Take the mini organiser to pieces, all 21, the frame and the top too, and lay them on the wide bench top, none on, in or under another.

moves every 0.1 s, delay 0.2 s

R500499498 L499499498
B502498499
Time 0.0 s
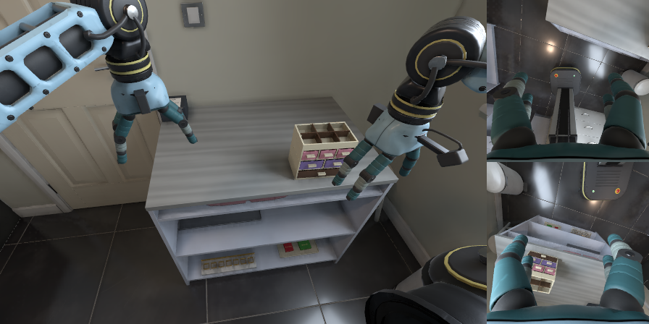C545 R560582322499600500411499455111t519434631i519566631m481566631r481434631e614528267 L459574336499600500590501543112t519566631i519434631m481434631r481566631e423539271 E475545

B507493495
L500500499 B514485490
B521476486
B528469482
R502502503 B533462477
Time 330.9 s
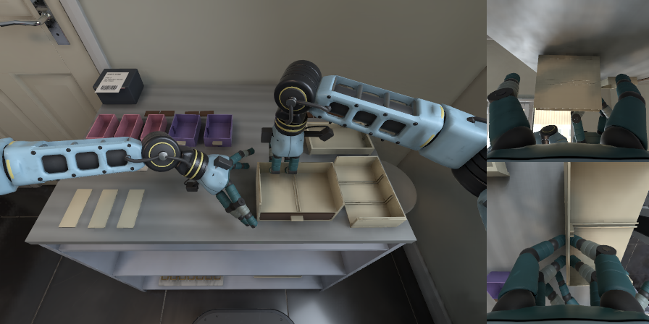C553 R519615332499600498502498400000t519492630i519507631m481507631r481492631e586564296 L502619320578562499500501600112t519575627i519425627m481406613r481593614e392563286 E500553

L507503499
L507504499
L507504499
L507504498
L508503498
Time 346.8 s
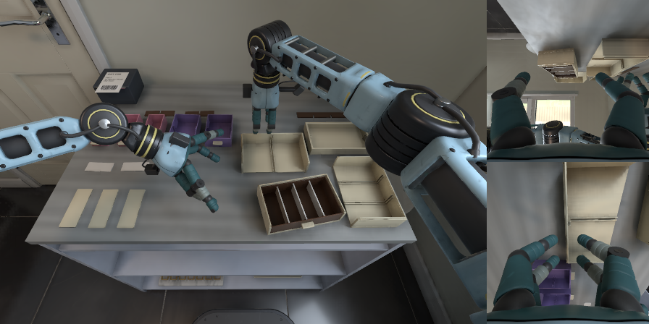C553 R510612366499600499502499400027t518478631i519522631m481522631r481478631e555558304 L484603321578562499500501600094t519547631i519438631m481406613r481594614e380558273 E500553

R545487471
R552488467
R556488464
R558488462
R558488462
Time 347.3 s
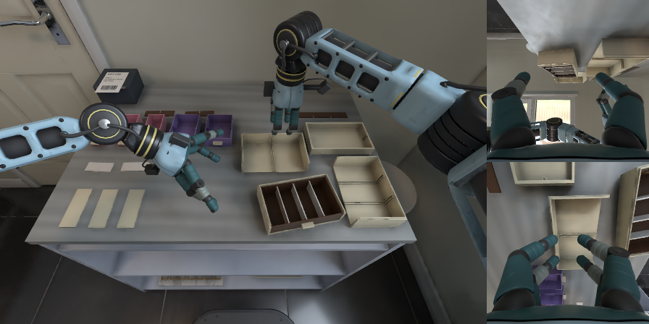C553 R525606357499600500502500400027t518478631i519522631m481522631r481478631e580557299 L484603321578562499500501600094t519547631i519438631m481406613r481594614e380558273 E500553

R558488462
R558487462
R559488462
R558488463
R557488463
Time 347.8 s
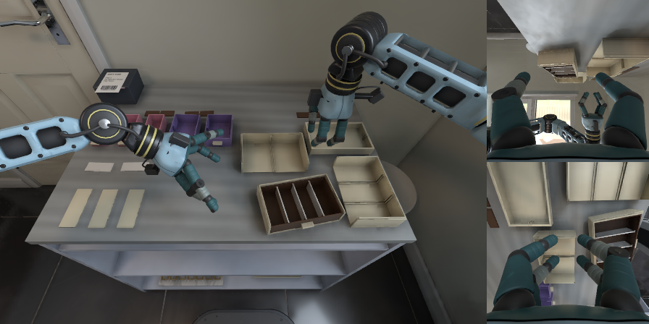C553 R545601344499600500502500400027t518478631i519522631m481522631r481478631e598557289 L484603321578562499500501600094t519547631i519438631m481406613r481594614e380558273 E500553

R552489466
R546489470
R536492476
R526494482
R516496489
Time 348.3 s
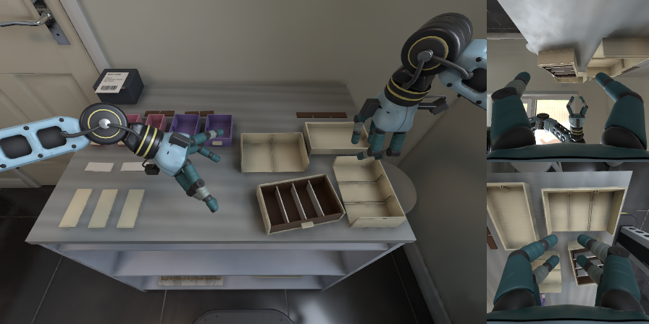C553 R565597331499600500502500400027t518478631i519522631m481522631r481478631e613555273 L484603321578562499500501600094t519547631i519438631m481406613r481594614e380558273 E500553

R509498494
hold
R501499498
hold
hold
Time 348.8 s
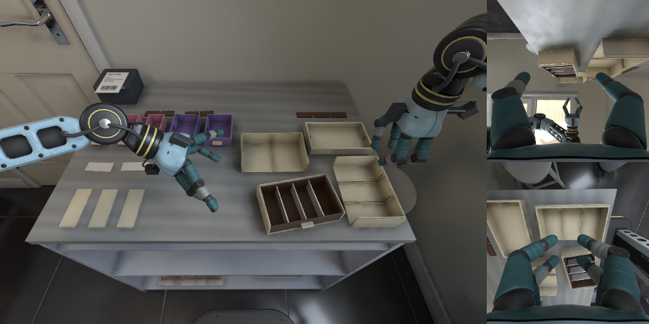C553 R572595327499600499502499400027t518478631i519522631m481522631r481478631e617554266 L484603321578562499500501600094t519547631i519438631m481406613r481594614e380558273 E500553

hold
hold
hold
R499500500
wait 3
L501499498501501501500t500497500i500502500m500503502r500498501
L502499497502503502500t500488500i500511500m500513509r500487508
L505498496504505505500t500488500m500513509
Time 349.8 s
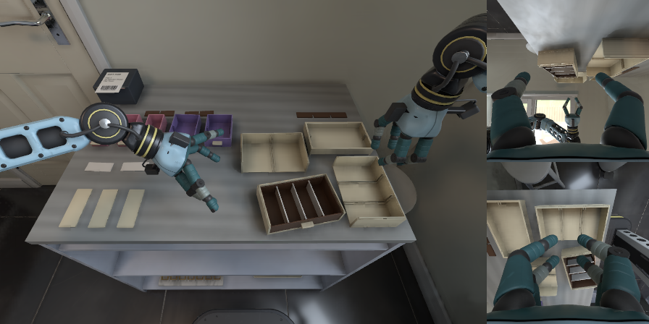C553 R572595327499600499502499400027t518478631i519522631m481522631r481478631e617554266 L484603321578562499500501600093t519547631i519438631m481406613r481594614e380558273 E500553

L507498495506508507500t500488500i500510499m500513508r500488507
L511497493509510510500t500488500i500510499m500511507r500488507
L513497492511513512500t500488500i500511500m500510506r500488508
L515497490512514514500t500488500i500512500m500513508r500488508
L516497490512515515500t500488500i500512500m500513506r500489506
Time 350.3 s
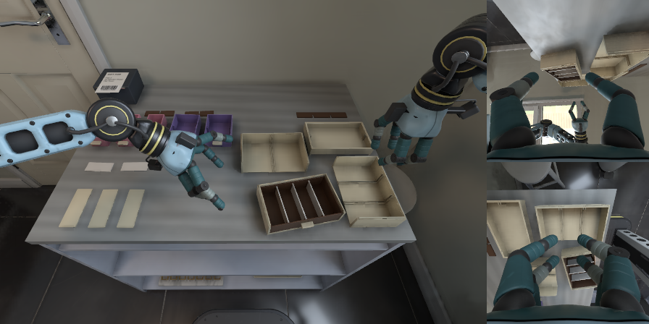C553 R572595327499600499502499400027t518478631i519522631m481522631r481478631e617554267 L487602319572570497511493599059t519528631i519453631m481424625r481576625e383555277 E500553

L516497490512515515500t500495500i500512500m500512504r500488504
L516496489513516515500t500495500i500512500m500512502r500488502
R499499499 L516496489513516515500t500497500i500512500m500514501r500488501
L516496489513516516500i500512500m500512500r500488500
L516497489513516516500i500512500m500511500r500489500
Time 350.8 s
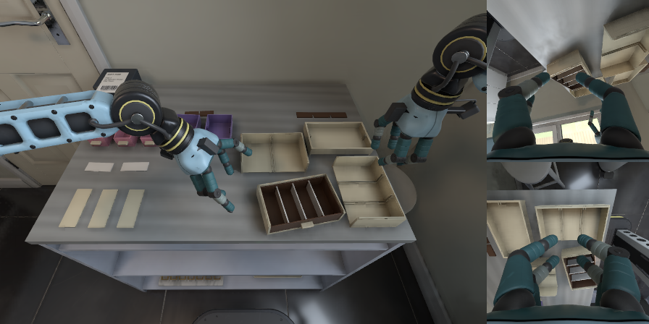C553 R572596327499600499502499400027t518478631i519522631m481522631r481478631e617554266 L492602316558582496531483593034t519518631i519468631m481439631r481561631e389551284 E500553

L516497490513516515500i500511500m500511500r500489500
L516498491513516515500i500506500m500511500r500489500
L516499492512516515500i500505500m500511500r500489500
L518500493511517514500m500511500r500489500
L519501494509518514500m500511500r500489500
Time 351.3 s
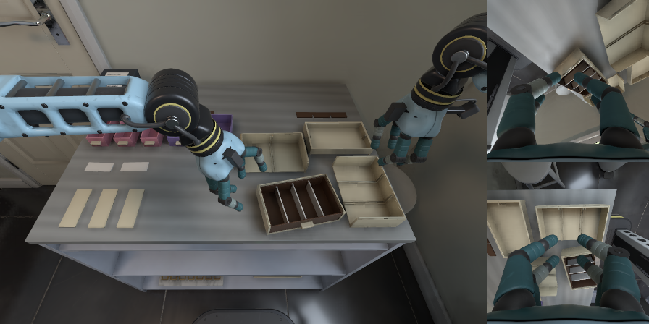C553 R572595327499600499502499400027t518478631i519522631m481522631r481478631e617554267 L498601312539592501554476581017t519516631i519482631m481456631r481545631e399544292 E500553

L522502495507519513500m500512500r500488500e542487515
Re500499500 L523503497505521512500m500512500r500488500
L524505499503522511500m500512500r500488500
L525506501502522511500m500513500r500488500
L525508502502522511500t500499500m500506500r500493500
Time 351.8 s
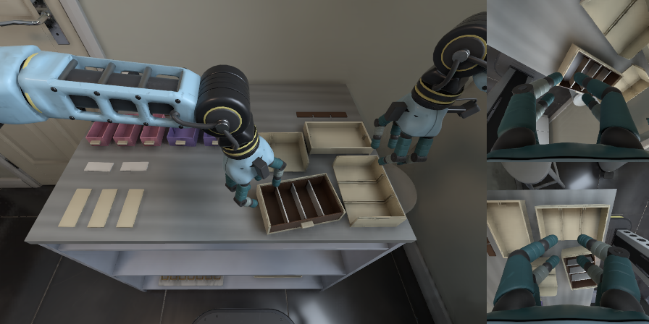C553 R572595327499600499502499400027t518478631i519522631m481522631r481478631e616554267 L507602310521598502579482559015t519516631i519485631m481473631r481528631e418538300 E500553

L524508503502522511500t500495498i500508497m500506498r500494498
L522507502501522511500t499500500i500499500m500505500r500495500
L519506502501521510500t500501500i500499500m500504500r500495500
L515505501501519509500
L511506501502515507500
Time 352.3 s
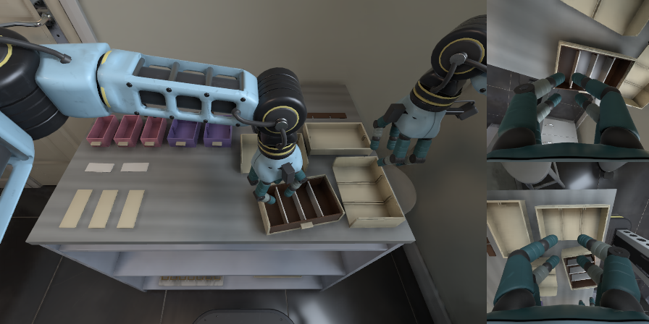C553 R572596327499600499502499400027t518478631i519522631m481522631r481478631e616555266 L515606311507600500593493536010t518514630i519487630m481483631r481518631e432539302 E500553

L510509501502510504500
L510514501501506502500
L508519501
L505522500
L502521500
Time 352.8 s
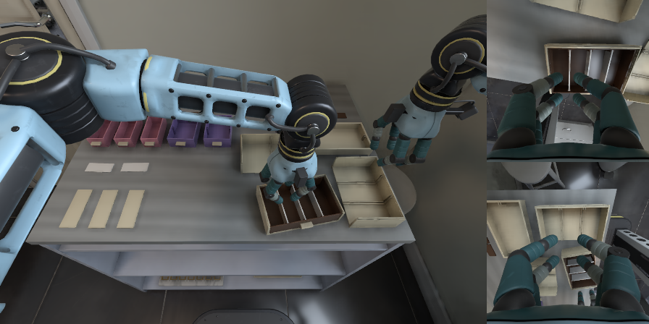C553 R572596327499600499502499400027t518478631i519522631m481522631r481478631e616555267 L519610312499600500598501520014t519515631i519485631m481484631r481516631e443540303 E500553

L500519499
L499513499
hold
hold
hold
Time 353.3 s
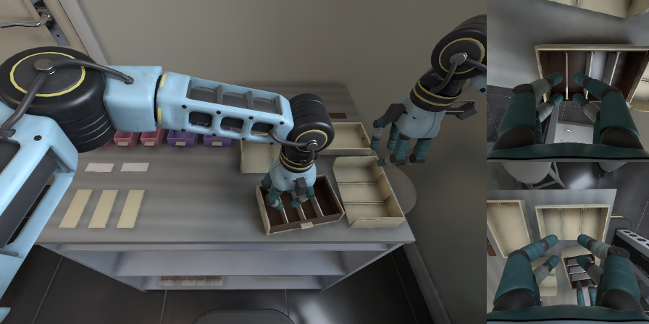C553 R572596327499600499502499400027t518478631i519522631m481522631r481478631e616555266 L520617312499600500598501519014t519515631i519485631m481484631r481516631e445544303 E500553

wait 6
L498500499
L498503499
L498505499
L498507499
L498507499
L498508499
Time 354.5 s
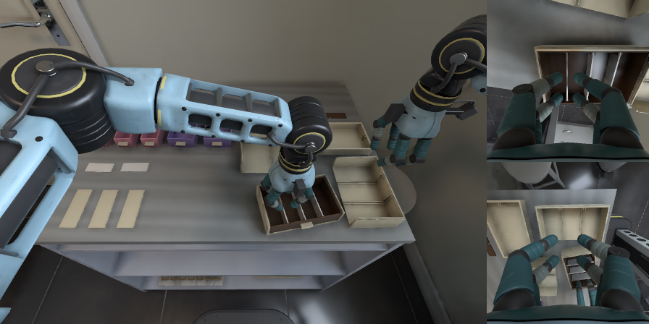C553 R572596327499600499502499400027t518478631i519522631m481522631r481478631e616555267 L520619312499600500598501519014t519515631i519485631m481484631r481516631e445545303 E500553

L498508499
L499508499
L499507499
L499507499
L499507499
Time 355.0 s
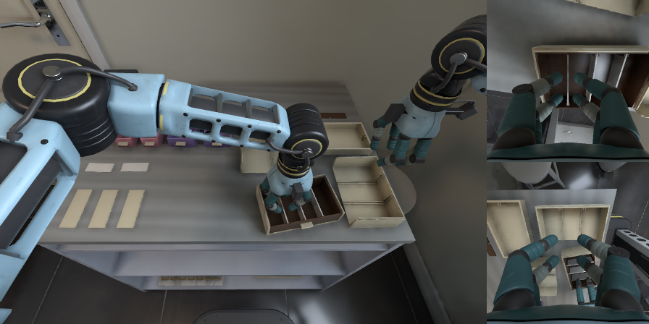C553 R572596327499600499502499400027t518478631i519522631m481522631r481478631e616555266 L520622312499600500598501519014t519515631i519485631m481484631r481516631e445547303 E500553

L498507499
L498508499
L498508499
L498507500
L499505500
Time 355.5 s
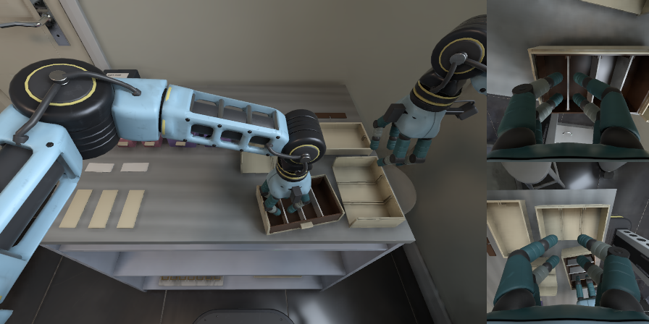C553 R572596327499600499502499400027t518478631i519522631m481522631r481478631e616555266 L520625312499600500598501519014t519515631i519485631m481484631r481516631e445548303 E500553

hold
hold
hold
Lt500497500i500503500m500504500r500496500
Lt500496500i500505500m500505500r500495500
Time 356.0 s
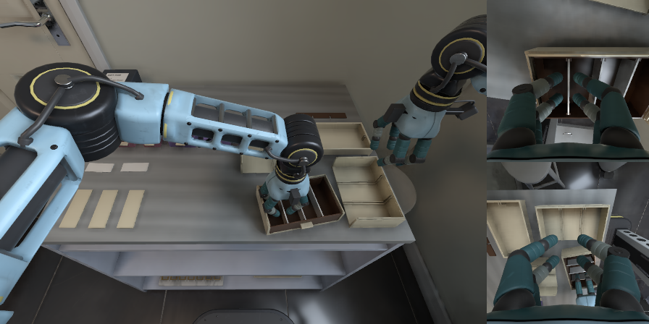C553 R572596327499600499502499400027t518478631i519522631m481522631r481478631e616555266 L520627312499600500598501519014t519515631i519485631m481484631r481516631e445549303 E500553

Lt500495500m500505500r500495500
Lt500495500i500505500m500505500r500495500
Lt500495500i500505500m500505500r500495500
Lt500495500i500505500m500505500r500495500
Lt500495500i500505500m500505500r500495500
Lt500497499i500505498m500505498r500495498
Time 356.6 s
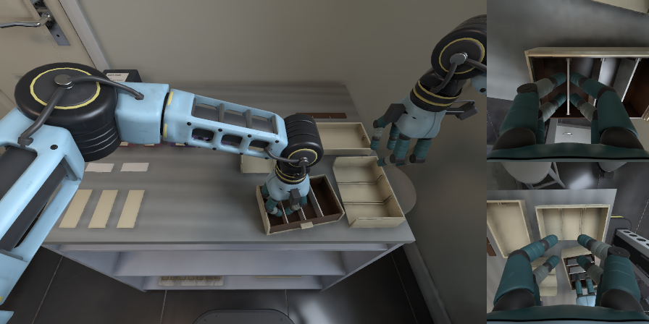C553 R572596327499600499502499400027t518478631i519522631m481522631r481478631e616555266 L520627312499600500598501519002t519509631i519491631m481491631r481510631e445549303 E500553

Lt500493496i500512494m500512494r500488494
Lt500489493i500519489m500519489r500481489
hold
hold
Li500517491
hold
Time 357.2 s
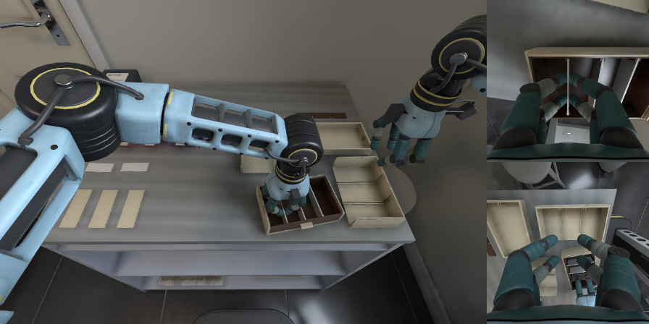C553 R572596327499600499502499400027t518478631i519522631m481522631r481478631e616555266 L520627312499600500598501519000t519507630i519494630m481494631r481507631e445549303 E500553

L499498499
L499496499
L499494499
L499492499
L499492499
L499492499
L499492499
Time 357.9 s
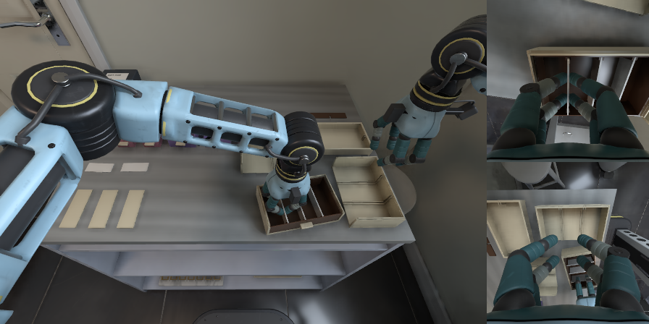C553 R572596327499600499502499400027t518478631i519522631m481522631r481478631e616555266 L520625312499600500598501519000t519507630i519494630m481494631r481507631e445548303 E500553

L499492499
L499492499
L499492499
L499492499
L499492499
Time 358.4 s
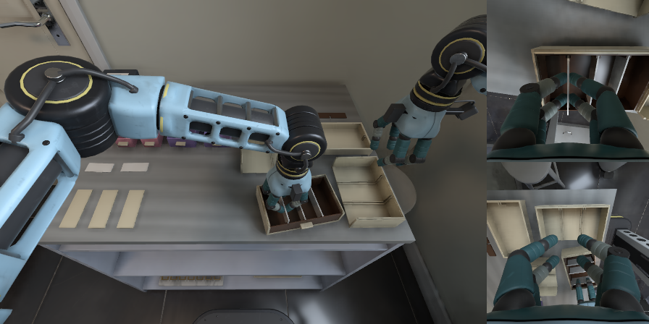C553 R572596327499600499502499400027t518478631i519522631m481522631r481478631e616555266 L520622312499600500598501519000t519507630i519494630m481494631r481507631e445547303 E500553

L499492499
L499492499
L499492499
L499493499
L499494498
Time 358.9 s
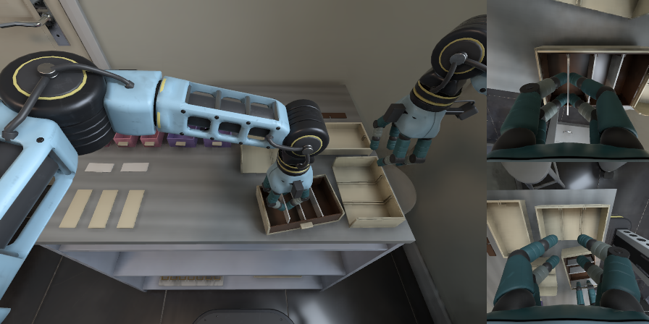C553 R572596327499600499502499400027t518478631i519522631m481522631r481478631e616555266 L520619312499600500598501519000t519507630i519494630m481494631r481507631e444546303 E500553

hold
hold
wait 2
L500494499
L499488499
L498479500
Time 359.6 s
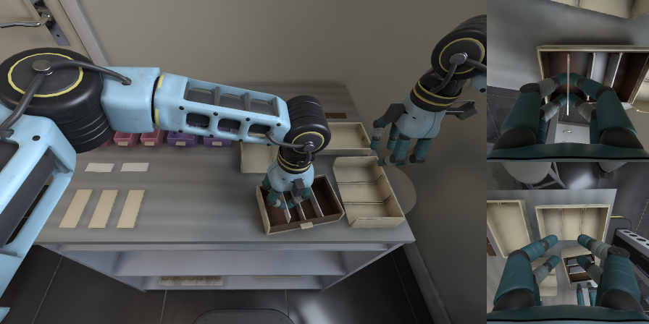C553 R572596327499600499502499400027t518478631i519522631m481522631r481478631e616555267 L520618312499600500598501519000t519507630i519494630m481494631r481507631e444545303 E500553

L495473500
L486474503500501502500
L476481506500503503500
L461489513500505506500
L449495517499507507500
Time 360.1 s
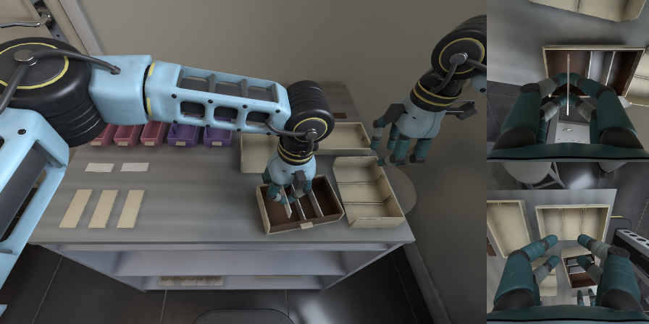C553 R572596327499600499502499400027t518478631i519522631m481522631r481478631e616555266 L519611312499600500598501519000t519507630i519494630m481494631r481507631e442541303 E500553

L439497520499508509500
L433499522499509510500
L430500523499509510500
L430502524499509511500
L433504525499508514500
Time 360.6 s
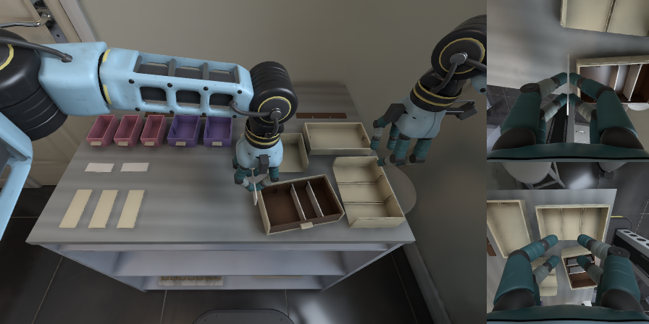C553 R572596327499600499502499400027t518478631i519522631m481522631r481478631e616555266 L500608319491600500599509510000t519507630i519494630m481494631r481507631e430539302 E500553

L437506526499506517500
L441509527499504521500
L444511529500502524500
L446512529500501525500
L448512530500500526500
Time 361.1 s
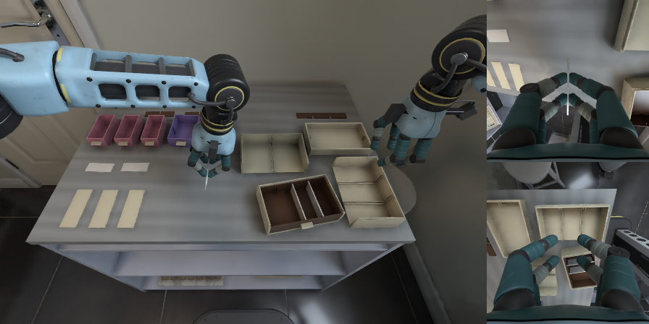C553 R572596327499600499502499400027t518478631i519522631m481522631r481478631e617555266 L475610329473596501596527501000t519507630i519494630m481494631r481507631e419539300 E500553

L449512529501500526500t500490496
L452512528501500525500
L461510522501500523500
L471509516501500519500
L479508511501501514500
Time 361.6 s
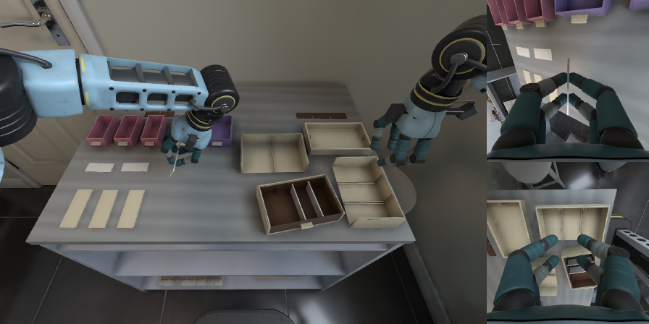C553 R572596327499600499502499400027t518478631i519522631m481522631r481478631e617555266 L454615340444583500583556500000t519507630i519494630m481494631r481507631e423541302 E500553

L483509508501501509500
L485511506
L486514505
L488516504
L490519502
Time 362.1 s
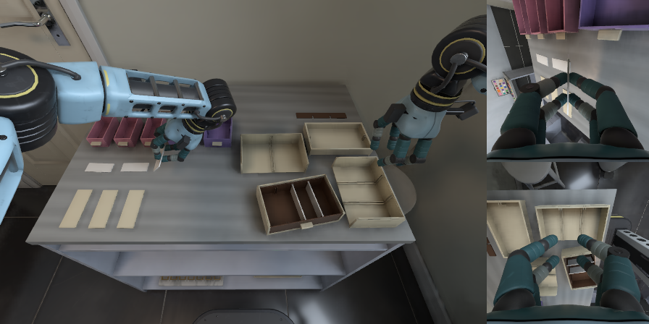C553 R572596327499600499502499400027t518478631i519522631m481522631r481478631e616555266 L444618345429571500571571500000t519507630i519494630m481494631r481507631e428544303 E500553

L491520501
L492520500
L493519499
L495516499
L496511499
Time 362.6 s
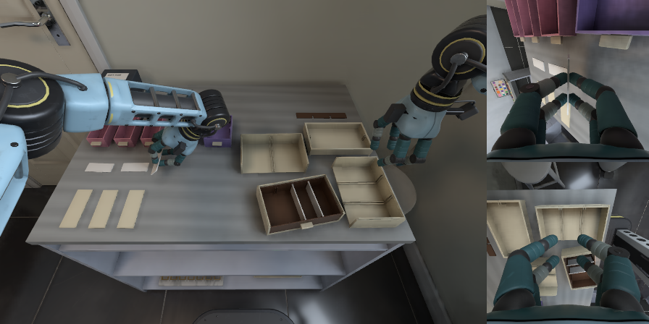C553 R572596327499600499502499400027t518478631i519522631m481522631r481478631e617555266 L440625347429570501570571500000t519507630i519494630m481494631r481507631e427548303 E500553

hold
hold
hold
hold
L501498499t500495498i500509496m500509496r500490496
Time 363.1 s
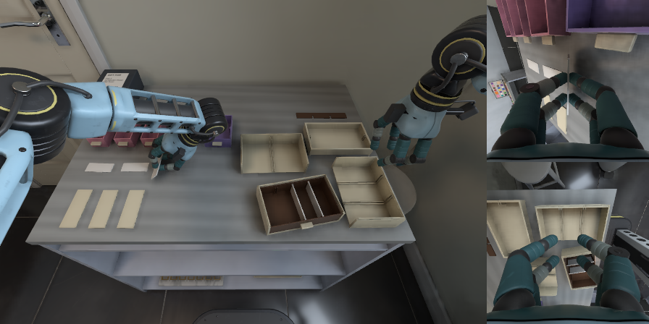C553 R572596327499600499502499400027t518478631i519522631m481522631r481478631e617555266 L439630347429570501570571500000t519507630i519494630m481494631r481507631e427551303 E500553

L503496499t500501500i500501500m500501500r500501500
L505494499t500502500i500498500m500498500r500502500
L505493499t500504500i500496500m500496500r500504500
L505493499t500507500i500492500m500492500r500507500
L505493499t500507500i500492500m500492500r500507500
L506493499t500504500i500494500m500494500r500505500
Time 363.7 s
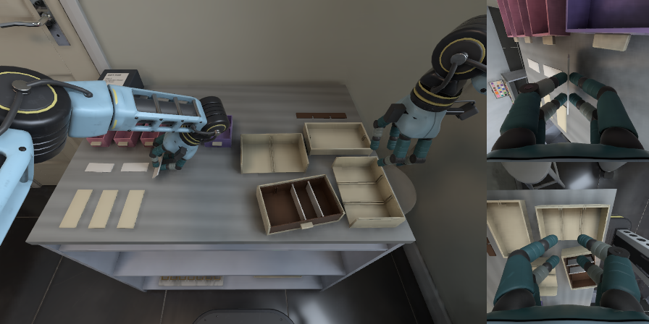C553 R572596327499600499502499400027t518478631i519522631m481522631r481478631e617555266 L440628347429570501570571500002t519510631i519492631m481491631r481509631e428550303 E500553

L507492499
L510489499i500499500m500499500
L513486499
L514485499
L513486499
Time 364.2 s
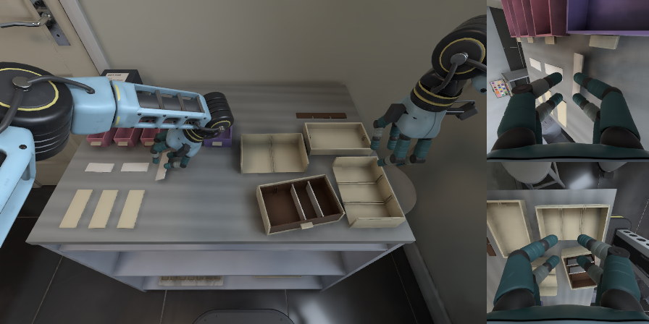C553 R572596327499600499502499400027t518478631i519522631m481522631r481478631e617555266 L443626347429571501571571500015t519516631i519484631m481484631r481516631e429549303 E500553

hold
L504495499
hold
hold
hold
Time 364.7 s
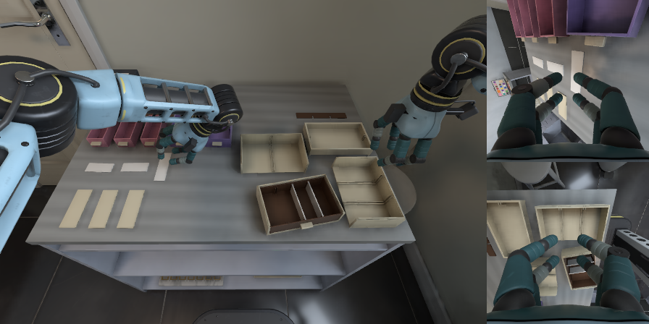C553 R572596327499600499502499400027t518478631i519522631m481522631r481478631e616555266 L447621347429570501570571500015t519515631i519484631m481484631r481516631e432547304 E500553

L503498497500500499500e503496500
Re500500501 L506496494500499496500
L513493490501499493500
L519490486501498489500
L528486481501498484500e489486497
L534483477501497480500
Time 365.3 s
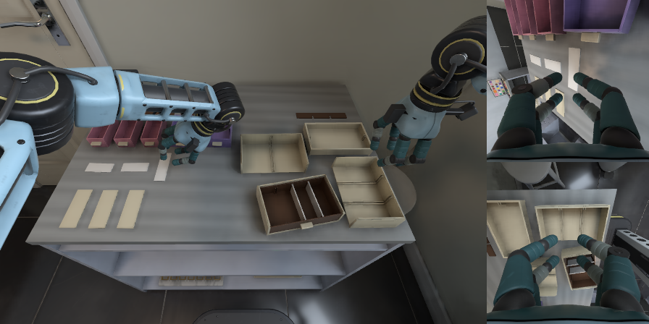C553 R572596327499600499502499400027t518478631i519522631m481522631r481478631e616554266 L450620345432573501573568501015t519515631i519484631m481484631r481516631e432546303 E500553

L539482474501496478500
L541481472501496476500
L543481472501496476500
L544481472501496475500
L546482472501496475500
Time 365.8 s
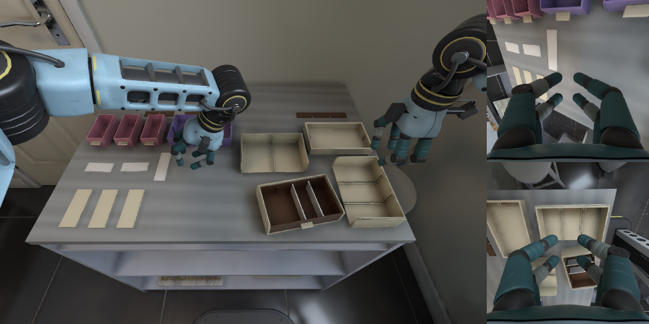C553 R572596327499600499502499400027t518478631i519522631m481522631r481478631e617554266 L465614337453588500588547505015t519515631i519484631m481484631r481516631e426540302 E500553

L549483473501496476500
L554487474501496480500
L560490475501496484500
L565495477500496488500
L567499478500496490500
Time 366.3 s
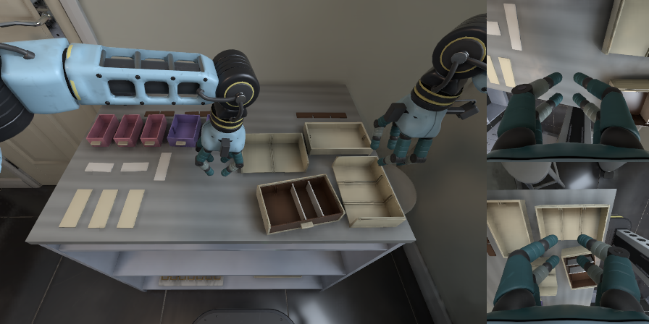C553 R572596327499600499502499400027t518478631i519522631m481522631r481478631e617554266 L485608327481598501598519510015t519515631i519484631m481484631r481516631e422539301 E500553

L568501479500496492500
L568501480500496492500
L564501481500496493500
L558502483500496493500
L547503486501497494500
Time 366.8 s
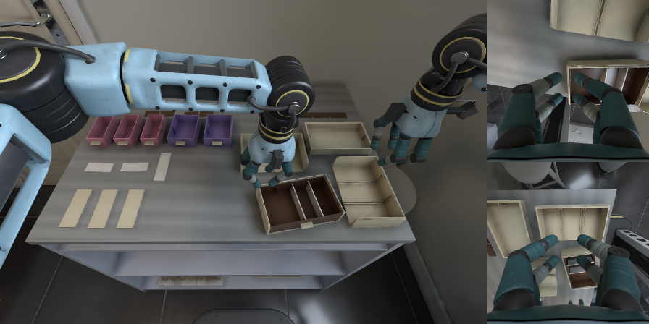C553 R572596327499600499502499400027t518478631i519522631m481522631r481478631e616554266 L511607319492600500599508515015t519515631i519484631m481484631r481516631e437540303 E500553

L537505489501497495500
L527509492
L519514494
L511519496
L506522497e508508499
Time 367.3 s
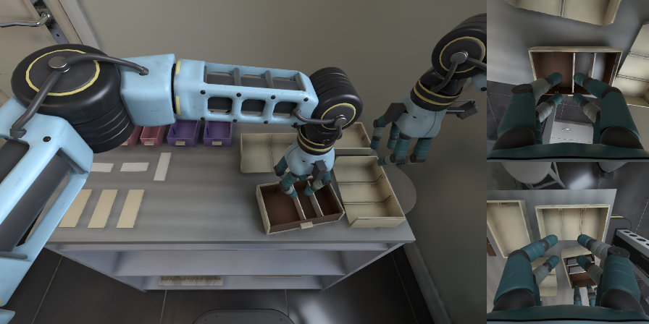C553 R572596327499600499502499400027t518478631i519522631m481522631r481478631e616554267 L527609315498600500598502519015t519515631i519484631m481484631r481516631e451543302 E500553

Re500501500 L502521498
L499518499
L499512499
hold
L499502499
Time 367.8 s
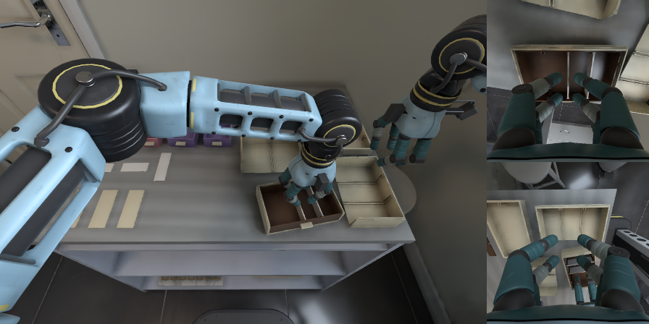C553 R572596327499600499502499400027t518478631i519522631m481522631r481478631e616554266 L530617314499600500598501519015t519515631i519484631m481484631r481516631e455547301 E500553

hold
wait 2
L499501499
L499503499
L499505499
L499507499
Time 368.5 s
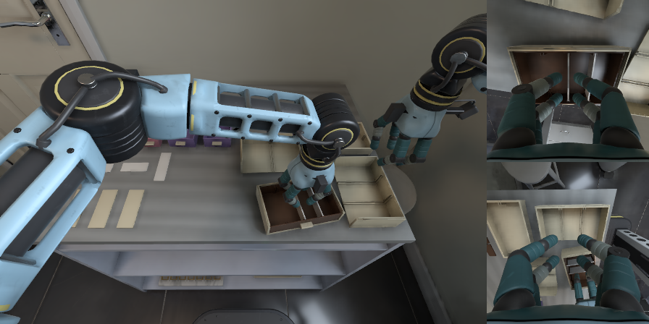C553 R572596327499600499502499400027t518478631i519522631m481522631r481478631e616554266 L530618314499600501598501519015t519515631i519484631m481484631r481516631e454547302 E500553

L499507499
L499507499
L499507499
L499507499
L499507499
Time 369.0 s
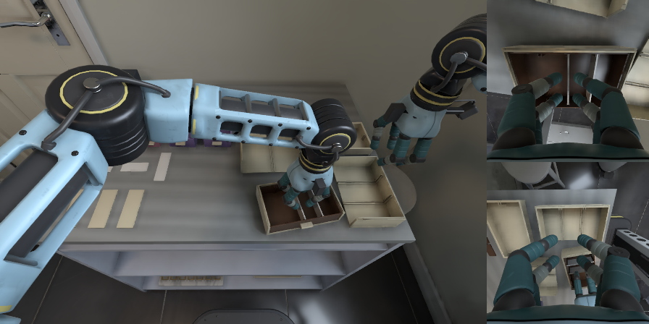C553 R572596327499600499502499400027t518478631i519522631m481522631r481478631e616554266 L530621314499600500598501519015t519515631i519484631m481484631r481516631e455549302 E500553

L499507499
L499508500
L499508500
L499508499
L499507499
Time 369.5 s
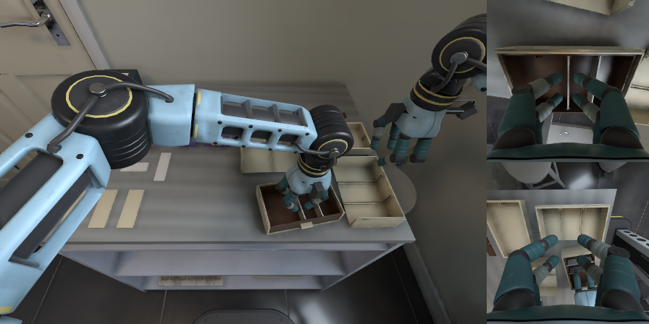C553 R572596327499600499502499400027t518478631i519522631m481522631r481478631e616554266 L530624314499600500598501519015t519515631i519484631m481484631r481516631e455550302 E500553

L499505499
L499503499
hold
hold
hold
